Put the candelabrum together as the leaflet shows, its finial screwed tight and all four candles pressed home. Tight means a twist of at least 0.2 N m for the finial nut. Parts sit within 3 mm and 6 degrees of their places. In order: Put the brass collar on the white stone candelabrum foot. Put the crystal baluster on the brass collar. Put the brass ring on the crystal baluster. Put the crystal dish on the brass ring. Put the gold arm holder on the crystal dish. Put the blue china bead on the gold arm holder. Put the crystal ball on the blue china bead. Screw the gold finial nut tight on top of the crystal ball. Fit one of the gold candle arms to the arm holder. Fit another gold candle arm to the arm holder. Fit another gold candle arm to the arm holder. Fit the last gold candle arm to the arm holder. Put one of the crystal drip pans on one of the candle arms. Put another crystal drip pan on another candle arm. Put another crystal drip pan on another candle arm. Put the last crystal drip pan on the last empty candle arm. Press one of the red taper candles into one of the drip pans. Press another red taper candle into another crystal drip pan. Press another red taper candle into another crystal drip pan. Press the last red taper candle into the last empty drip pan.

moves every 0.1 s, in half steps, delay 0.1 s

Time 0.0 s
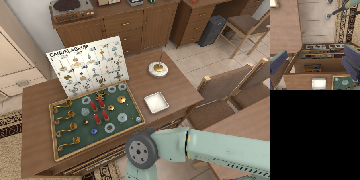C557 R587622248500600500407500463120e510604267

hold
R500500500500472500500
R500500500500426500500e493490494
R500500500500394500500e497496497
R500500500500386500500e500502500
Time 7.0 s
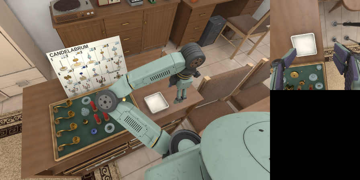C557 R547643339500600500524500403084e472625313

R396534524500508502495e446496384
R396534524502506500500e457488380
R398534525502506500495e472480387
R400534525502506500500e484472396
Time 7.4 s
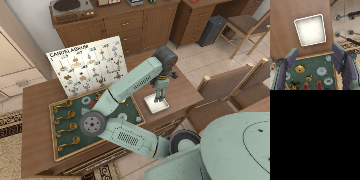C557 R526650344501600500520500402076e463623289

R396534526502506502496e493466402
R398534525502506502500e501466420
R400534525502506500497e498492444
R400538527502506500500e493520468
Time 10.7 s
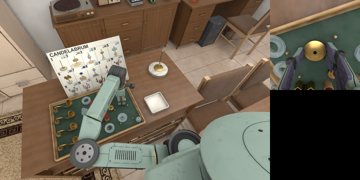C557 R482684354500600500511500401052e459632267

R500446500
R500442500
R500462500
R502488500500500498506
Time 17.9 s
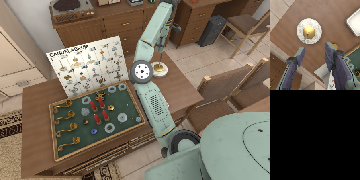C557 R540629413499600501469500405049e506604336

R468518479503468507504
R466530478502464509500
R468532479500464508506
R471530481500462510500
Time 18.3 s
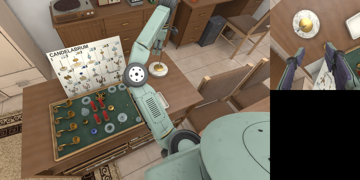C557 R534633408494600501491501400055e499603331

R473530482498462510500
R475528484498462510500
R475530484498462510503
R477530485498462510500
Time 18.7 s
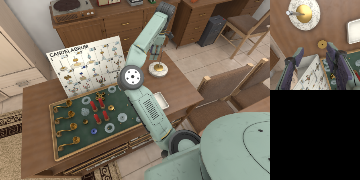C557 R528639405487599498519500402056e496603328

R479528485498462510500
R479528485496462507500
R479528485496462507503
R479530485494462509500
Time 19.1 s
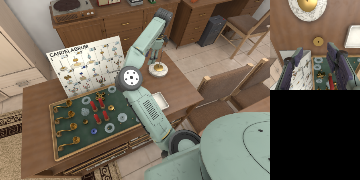C557 R524645401482598491545500411059e495604327

R479530483494462509500
R479532483494462507500
R477532485494462507503
R477534485492464507500
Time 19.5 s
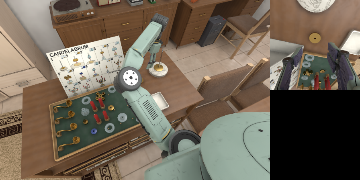C557 R519651398480596482567500426062e494605328

R479536485492464507500
R477540483492462507500
R477546483491462504503
R481558485491468504500
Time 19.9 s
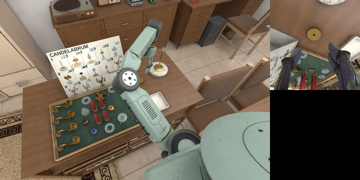C557 R514659395482594472585501447065e492609328

R486566491493474503500
R493562494498486502500
R497548497
R500526500
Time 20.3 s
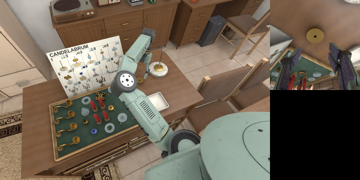C557 R512672393485593466592500460067e489614329

R502510500500500500500
hold
hold
R500524500
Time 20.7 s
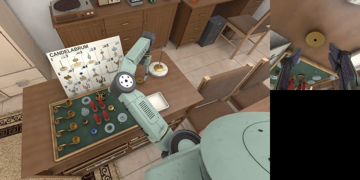C557 R512674393485593466592500460067e489615329

R500548500
R500552500
R500536500
R502520500
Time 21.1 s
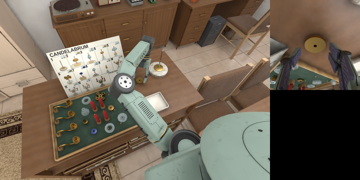C557 R512682393485593465592500460067e488619330

hold
R500502500
R500500500500500500482
R500500500
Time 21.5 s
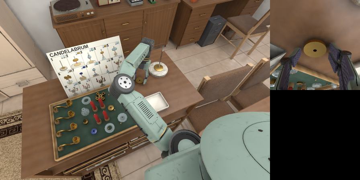C557 R512684393485593466592500460067e488619330

hold
hold
hold
hold
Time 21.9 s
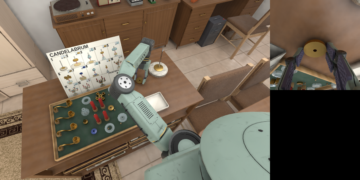C557 R512684393485593466592500460053e488619330

R500498500500500500493
R500488500500500500504
R500478500
R500470500
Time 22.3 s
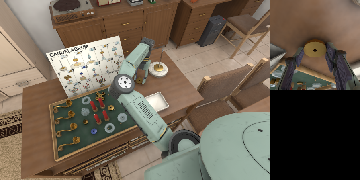C557 R512683393485593466592500460053e488618330

R500472500
R500484500
hold
R500498500
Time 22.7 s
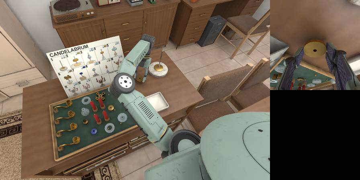C557 R512679393485593466592500460053e489617330

hold
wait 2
R500498500507496497500
R500496500513492495500
R498494498520486492500
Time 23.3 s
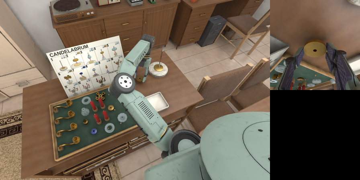C557 R512679393487594468592500462053e487616328

R498494498527482490500e464482451
R500496498529482490500
R502494498531482490500e455506445
R500496498531480490500e451522444
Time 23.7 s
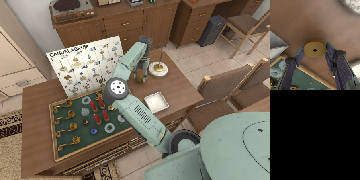C557 R512678393495599485596501473053e479614317

R498496498533480491500
R500496498532480493500
R502496498532480495500
R502498498531480497500
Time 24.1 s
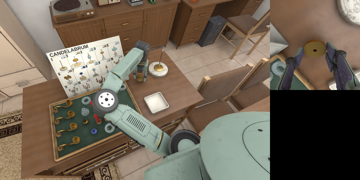C557 R512677392501600508599500487053e471616305

R502500498531480497500
R502500498533480499500
R502502498533480499500e480506451
R502502498533482501500e478522458
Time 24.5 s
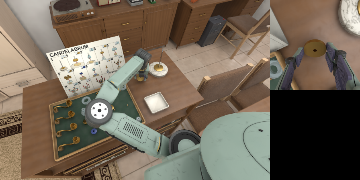C557 R513677392499595531600501502053e467616294

R502504498533482501500e478538469
R504504499532480503500
R504504499532480505500
R504504499531480507500
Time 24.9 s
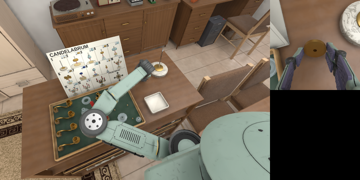C557 R513678392491585552599500516053e464620288

R504506499531480507500
R504508501531482507500
R504506501531482509500
R504504501525484508500
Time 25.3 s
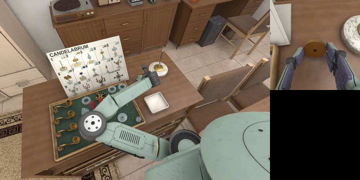C557 R514680392479571567596500530053e463623289

R504504501521488507500
R502508500511494505500
R500512500504498501509
R500510500
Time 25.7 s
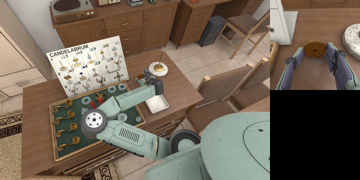C557 R515681392471561573593500536053e463626292

R500506500
R501504496496500499500
R504504493492500498500
R504504491491500496500
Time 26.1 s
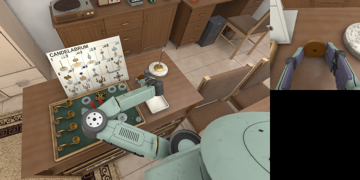C557 R515682392471562573593500537054e463626292

R504504491489500495500
R502504490489500495500
R502504490489500495500
R502504492491500496500
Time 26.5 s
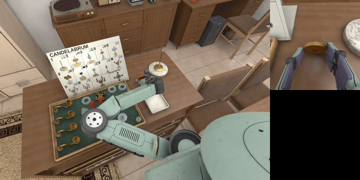C557 R516682390473568569593500537054e463625292

R502504492491500496500
R501504494488500497500
R501504494488500497500
R501504494489500495500
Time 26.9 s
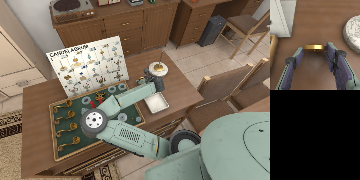C557 R516682389475573564593500536053e464623292

R499504494491500496500
R499504494491500496500
R501504494490500498500
hold
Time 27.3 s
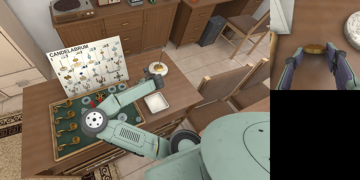C557 R517683387477578559593500536053e464623292

hold
hold
R500500498491500496500
R500500498479500491500
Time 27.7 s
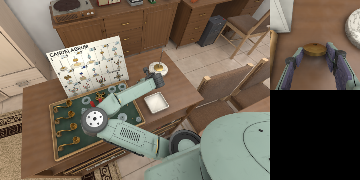C557 R517683387477579557593500536053e464622292

R500500498475500490500
R501500496475500490500
R503500497475500490500
R502500498475500490500
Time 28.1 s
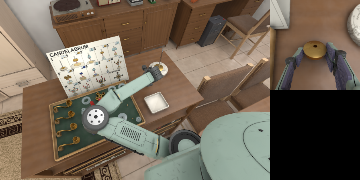C557 R517684386483589542593500536053e465621295

R502502498477500491500
R501502496477500491500
R500502498477500491500
R500502498479500491490
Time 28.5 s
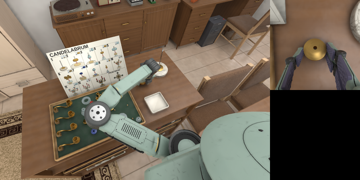C557 R517684386490596526593500536053e467622300

R500502498479500493515
R500502498479500493500
R500504500481500494500
R500506500483500494493
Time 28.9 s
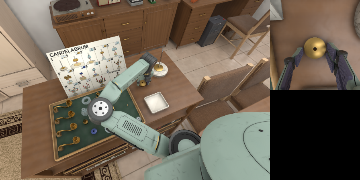C557 R517685386496599511593500536064e469623305

R500504500485500495500
R500504500489498495500
R500504500493500496500
R500502500494500499515
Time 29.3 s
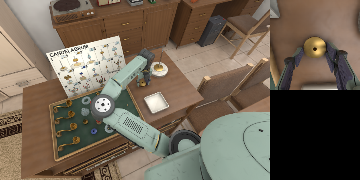C557 R517685386499600502593500537053e470625308

hold
hold
hold
hold
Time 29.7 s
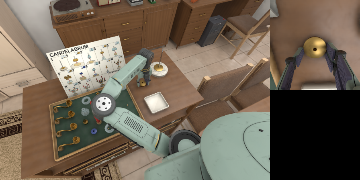C557 R517686386500600500593500537053e470624309

hold
hold
hold
hold
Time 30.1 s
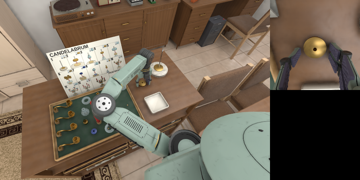C557 R517686386500600500593500537068e470624309

hold
R496500507
R495498513500508500500
R495498511500546500500
R499500504500588500500
R500502500500612500500
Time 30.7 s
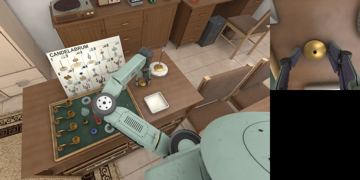C557 R517685388500600500599500516068e470626310

R500502500500618500500
R500500500500618500500
R500500500500616500500
R500500500500616500500
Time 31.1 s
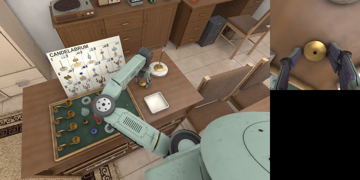C557 R517685387500600500578500438068e469631311

R500500500500608500500
R500502500500570500500
R500504500500530500500
hold
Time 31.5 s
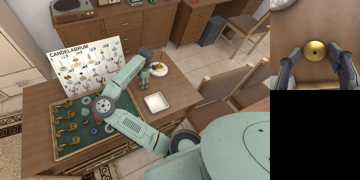C557 R517686388500600500528500404068e469633311

hold
R500500500500498500481
hold
hold
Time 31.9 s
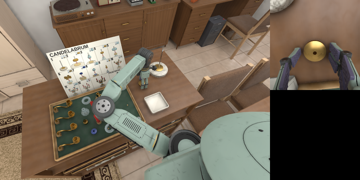C557 R517686387500600500527500404063e469633311

hold
hold
R500500500500500500494
R500496500500500500494
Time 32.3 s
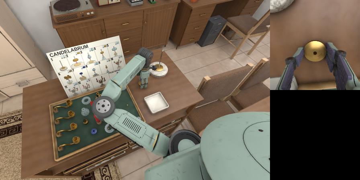C557 R517686388500600500527500404053e469633311

R500484500
R500468500
R500456500
R500456500
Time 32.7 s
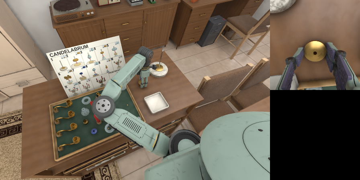C557 R517682388500600500527500404053e470630311

R500470500
hold
hold
hold
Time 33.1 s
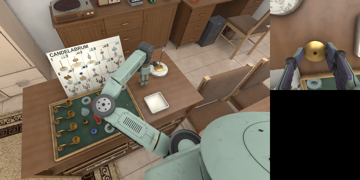C557 R517677388500600500527500404053e470628311

hold
R500476500
R500450500
R500420500
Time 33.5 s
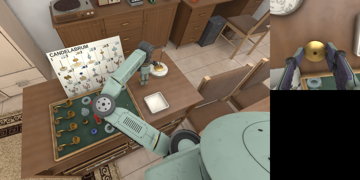C557 R516672388500600500527500404053e471626311

R502406500500502500500
R512406511500508500500
R525414524500516500500
R540424542500524502500
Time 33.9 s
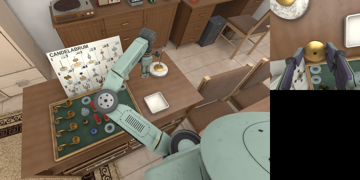C557 R519654390500600500522500402053e476617314

R550432552500530500500
R557438558500536500500
R557446556502536500500
R559450558502536500500
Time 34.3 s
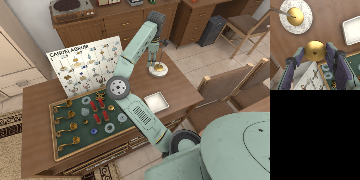C557 R530641401501600499498499400053e489612327

R560452560502536500500
R562456563500534500500
R562460563502532500500
R555476555502526500500
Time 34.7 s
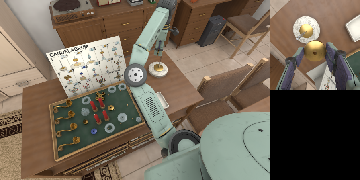C557 R542632414501600499474499404053e508608340

R540496542502516500500
R521510523502508500500
R506518510
R500520502
